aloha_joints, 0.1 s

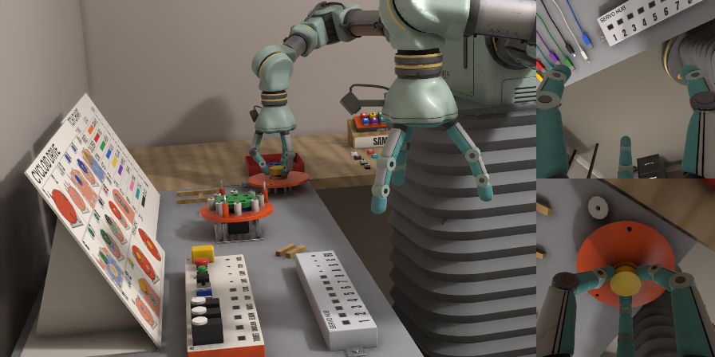R joints 93 70 -109 121 -125 90 34, 384 -360 54, 0 0 -100, -99 15 0, 33, tips 0 -25 146, 21 11 146, -21 13 146. L joints 118 83 -106 103 -128 125 -113, 378 508 209, 0 0 -100, 0 -100 0, 142, tips 0 82 147, 71 -41 147, -71 -41 147. Torso joints 324. Base. Camera 780 1525 494, -19 -95 -23, -98 21 -6
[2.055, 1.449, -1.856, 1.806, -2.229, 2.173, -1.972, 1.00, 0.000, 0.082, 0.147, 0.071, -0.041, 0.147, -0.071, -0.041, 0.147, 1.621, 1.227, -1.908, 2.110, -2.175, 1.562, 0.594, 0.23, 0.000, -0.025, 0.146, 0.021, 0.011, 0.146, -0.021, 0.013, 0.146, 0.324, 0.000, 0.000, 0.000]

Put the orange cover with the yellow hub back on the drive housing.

[2.055, 1.449, -1.856, 1.807, -2.229, 2.173, -1.972, 1.00, 0.000, 0.082, 0.147, 0.071, -0.041, 0.147, -0.071, -0.041, 0.147, 1.650, 1.234, -1.899, 2.120, -2.163, 1.598, 0.575, 0.13, 0.000, -0.016, 0.142, 0.009, 0.005, 0.140, -0.009, 0.005, 0.140, 0.324, 0.000, 0.000, 0.000]
